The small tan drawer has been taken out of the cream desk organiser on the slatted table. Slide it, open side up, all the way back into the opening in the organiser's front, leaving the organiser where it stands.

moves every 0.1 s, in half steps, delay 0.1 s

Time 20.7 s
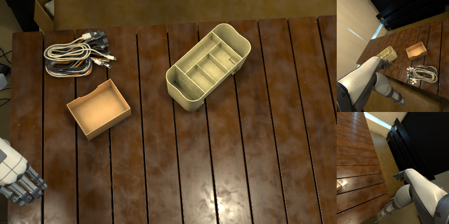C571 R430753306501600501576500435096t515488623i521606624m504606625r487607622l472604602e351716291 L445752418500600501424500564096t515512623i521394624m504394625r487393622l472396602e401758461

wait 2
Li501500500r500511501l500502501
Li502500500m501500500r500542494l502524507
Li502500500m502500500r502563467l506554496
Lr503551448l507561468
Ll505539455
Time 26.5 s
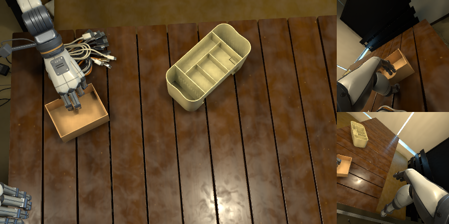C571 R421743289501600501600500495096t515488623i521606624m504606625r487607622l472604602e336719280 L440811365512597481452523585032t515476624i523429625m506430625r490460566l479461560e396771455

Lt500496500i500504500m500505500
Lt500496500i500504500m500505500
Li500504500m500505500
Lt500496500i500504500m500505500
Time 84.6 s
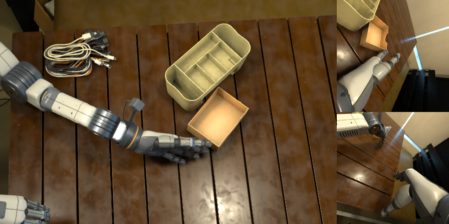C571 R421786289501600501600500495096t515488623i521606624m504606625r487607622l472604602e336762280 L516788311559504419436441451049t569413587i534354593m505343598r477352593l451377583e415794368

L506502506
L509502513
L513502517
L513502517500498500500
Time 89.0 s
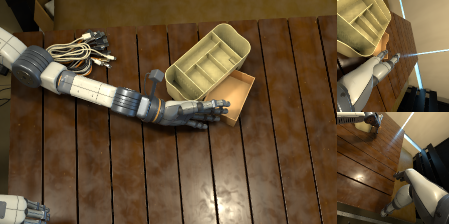C571 R421786289501600501600499495096t515488623i521606624m504606625r487607622l472604602e336762280 L532788334574504433447443437049t569413587i534354593m506343598r477352594l451377583e423788376

L497514488522502497500
L499512488518502497500r500499499
L498508492510500499500
L500502498504500500500m498501501
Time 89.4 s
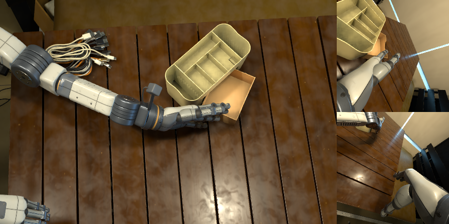C571 R421786289501600501600500495096t515488623i521606624m504606625r487607622l472604602e336762280 L532791331574513433444456430050t569413587i534354593m507342597r477353594l451377583e423785375

hold
Lm498501500r501499498
Lm498499497
Lm498498495r501498496
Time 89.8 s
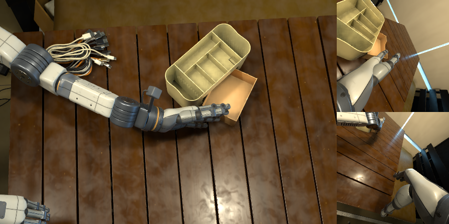C571 R421786289501600501600499495096t515488623i521606624m504606625r487607622l472604602e336762280 L532791331574514434444457429049t569413587i534354593m506344600r476353595l451377583e424784375

Lm498497494r501496493
Lm498496493r501495492
Lm498495492r501495492
Lm498495491r501495492
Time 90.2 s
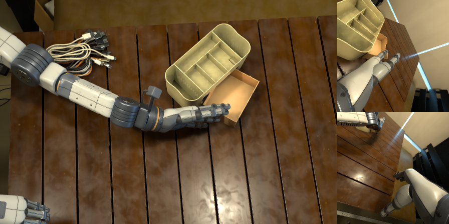C571 R421786289501600501600499495096t515488623i521606624m504606625r487607622l472604602e336762280 L532791331574514434444457429049t569413587i534354593m506344599r477353595l451377583e424784375

Lm497495491
Lm497496491r500496492
Lm497496492r500496492
Lm497497493r500496492
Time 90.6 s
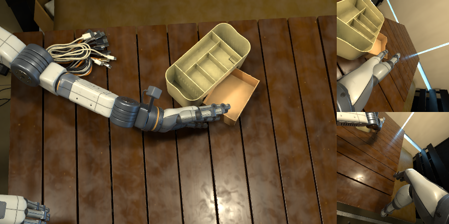C571 R421786289501600501600499495096t515488623i521606624m504606625r487607622l472604602e336762280 L532791331573514434444457429051t569413587i534354593m506341594r477351592l451377583e424784375

Lm497497493r500496492
Lr500496492
hold
Lm497498495r500497492
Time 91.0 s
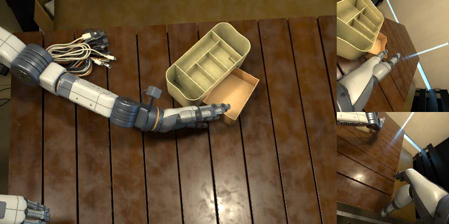C571 R421786289501600501600499495096t515488623i521606624m504606625r487607622l472604602e336762280 L532791331573514434444457429051t569413587i534354593m506339592r477350590l451377583e424784375

Lm497498495
Lm497498496
Lm497499496r500497493
L498498500m497499496r500497493
L496490500498502498500m497499496r500497492
L496484498498506494500m497499496r500497493
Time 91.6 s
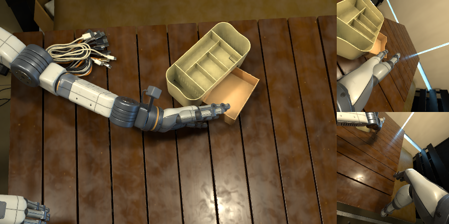C571 R421786289501600501600499495096t515488623i521606624m504606625r487607622l472604602e336762280 L531791331573514434444457429051t569413587i534354593m505339592r476349588l451377583e423785375

L498488494497512488500m498499496r501497493
L500498492497518484500m501502502r501500500
L502508498495520482500m502503504r500503505
L504510502495518482500m502502503r500504506
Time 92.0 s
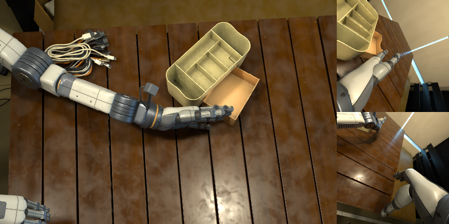C571 R421786289501600501600500495096t515488623i521606624m504606625r487607622l472604602e336762280 L531789329567506426433462436050t569413587i534354593m504342596r477348588l451377583e422791376

L504510504495514486500
L502506504496508492500m501499498
hold
L500502500
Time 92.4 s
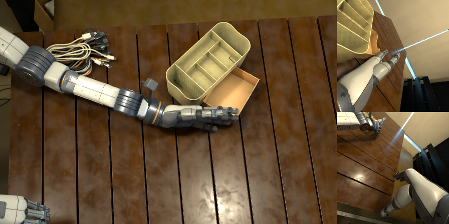C571 R421786289501600501600499495096t515488623i521606624m504606625r487607622l472604602e336762280 L531791330561498421425466443048t569413587i534354593m505345600r477352593l451377583e423796380

L500502500500500500500
hold
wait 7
L500502502
L500502504
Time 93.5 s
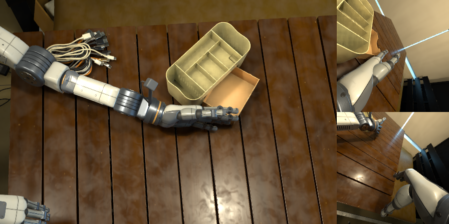C571 R421786289501600501600500495096t515488623i521606624m504606625r487607622l472604602e336762280 L531791330561498421425466443048t569413587i534354593m506346602r477352593l451377583e423796380

L500504502
L500504500
hold
Lm499496495
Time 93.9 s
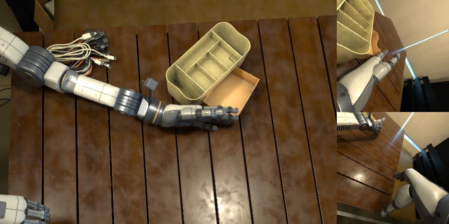C571 R421786289501600501600499495096t515488623i521606624m504606625r487607622l472604602e336762280 L531791331561498421425466443048t569413587i534354593m506346602r477352593l451377583e422797380

Lm499496494
Lm499495493
Lm498496493
hold
Lm498496493
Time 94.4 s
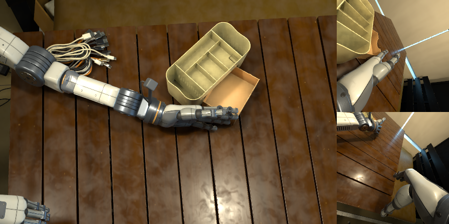C571 R421786289501600501600499495096t515488623i521606624m504606625r487607622l472604602e336762280 L531791331561498420425466443049t569413587i534354593m506343598r477352593l451377583e422797380

Lm498497494
Lm498497493
L500502500
Lm497497493
L500504500m497496492
Lm497496491
L502502500m497496491
L504500498m498496492
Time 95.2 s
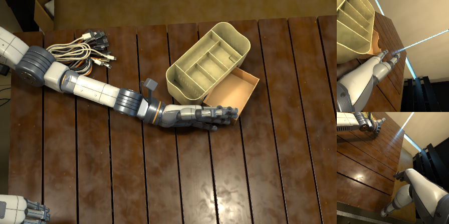C571 R421786289501600501600499495096t515488623i521606624m504606625r487607622l472604602e336762280 L531792331561498421425466443050t569413587i534354593m505341595r477352593l451377583e422797380

L506502498m498497492
L506502498m499497492
L506504500
L506504504m498501499
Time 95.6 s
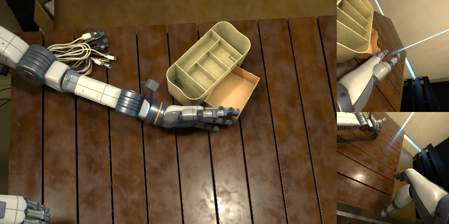C571 R421786289501600501600499495096t515488623i521606624m504606625r487607622l472604602e336762280 L532792330561498420425467443051t569413587i534354593m506339589r477352593l451377583e423795380

L506502506m497500500
L506502504m497501503
L506502504m498501504
L506500506m498502505
